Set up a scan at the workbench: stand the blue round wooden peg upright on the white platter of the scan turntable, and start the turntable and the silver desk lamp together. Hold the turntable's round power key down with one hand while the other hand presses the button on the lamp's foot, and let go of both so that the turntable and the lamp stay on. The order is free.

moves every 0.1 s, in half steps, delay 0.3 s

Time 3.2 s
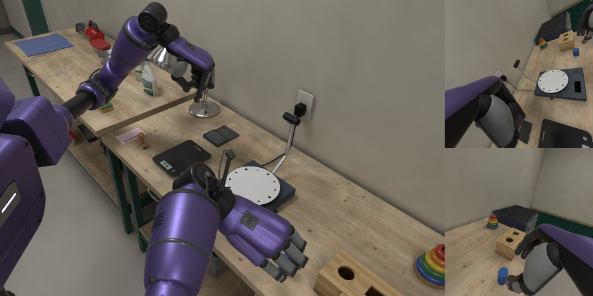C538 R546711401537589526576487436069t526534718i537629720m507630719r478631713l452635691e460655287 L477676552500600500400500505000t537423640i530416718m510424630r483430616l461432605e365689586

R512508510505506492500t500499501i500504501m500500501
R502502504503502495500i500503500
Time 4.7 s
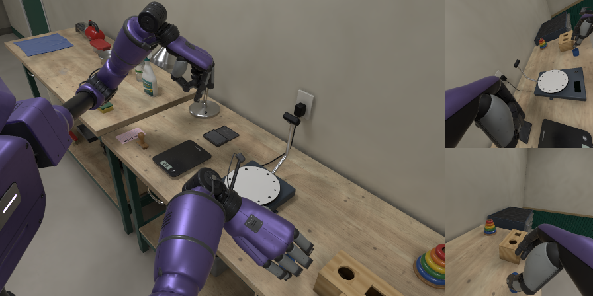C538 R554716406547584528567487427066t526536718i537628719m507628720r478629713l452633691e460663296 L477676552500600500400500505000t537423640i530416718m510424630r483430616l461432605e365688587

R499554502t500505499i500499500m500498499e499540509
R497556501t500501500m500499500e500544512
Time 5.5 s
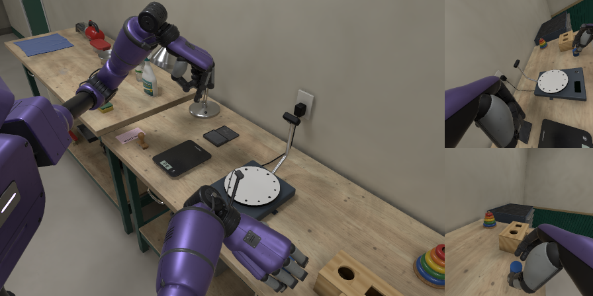C538 R554734407547584528567486427055t526541718i537623719m507623719r478624713l452628691e460671297 L477676552500600500400500505000t537423640i530416718m510424630r483430616l461432605e365689586

Rt500501499i500500499m500502499r500498500l500498500
Rt500505497i500498498
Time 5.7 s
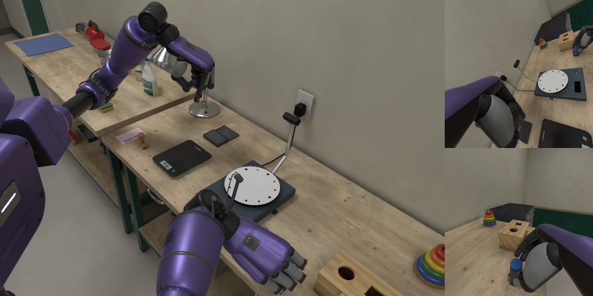C538 R554737407547584528567486427044t527547718i537618719m507617720r478619713l452622691e460673297 L477676552500600500400500505000t537423640i530416718m510424630r483430616l461432605e365688586

Rt500509497i499496498m500500499
R498496499t500508498
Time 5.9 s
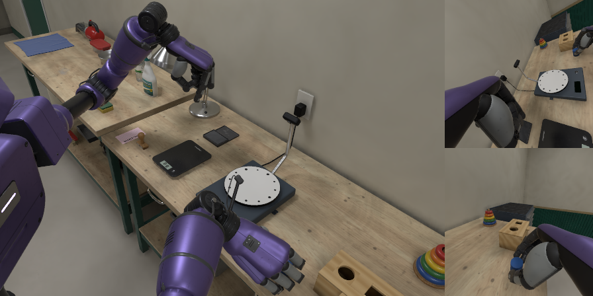C538 R554738407547584528567487427037t527550719i537614720m507612720r478611713l452614691e460674297 L477676552500600500400500505000t537423640i530416718m510424630r483430616l461432605e365688586

R497484498t500508498i499494498m500496499r500498500l500498500
R497472501t500508498i500493498
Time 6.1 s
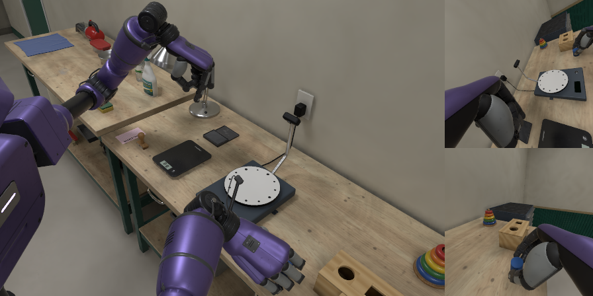C538 R554738407547584528567487427038t527550718i537615719m507614719r478611713l452614691e460674297 L477676552500600500400500505000t537423640i530416718m510424630r483430616l461432605e365688586

R497458501e501486510
R497450501t501509498i500494499e501480510
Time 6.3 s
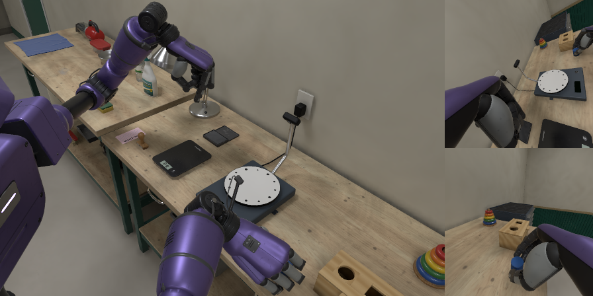C538 R554738407547584528567487427037t527551717i537616719m507614719r478611713l452615691e460674297 L477676552500600500400500505000t537423640i530416718m510424630r483430616l461432605e365688586

R496438500e500476507
R497432498e500474507
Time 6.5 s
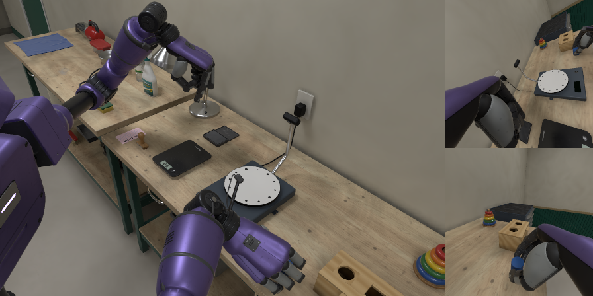C538 R554736407547584528567486427037t526551717i536615719m507613719r478610713l452614691e460673297 L477676552500600500400500505000t537423640i530416718m510424630r483430616l461432605e365688586

R498434499e500476504
R497448501e500486504
